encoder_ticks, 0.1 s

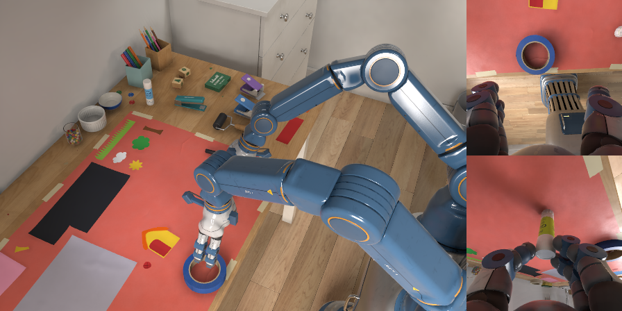R joints -4 47 4 88 -17 28 -117, 607 -63 855, 31 27 -91, -69 73 -2, 20, tips 0 -22 116, 15 20 117, -15 20 117. L joints -12 36 -9 88 -17 59 104, 526 164 929, 0 0 -100, 0 -100 0, 115, tips 0 72 116, 15 -71 117, -15 -71 117. Torso joints 93. Camera 251 677 1821, 29 -62 -73, -90 -43 1
2001,2588,2090,3045,1857,2368,717,20,0,-22,116,15,20,117,-15,20,117,1913,2456,1949,3051,1850,2722,3232,115,0,72,116,15,-71,117,-15,-71,117,93

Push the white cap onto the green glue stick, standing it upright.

2002,2589,2090,3044,1857,2368,717,22,0,-24,116,15,21,117,-15,21,117,1913,2456,1949,3050,1850,2722,3231,115,0,72,116,15,-71,117,-15,-71,117,93
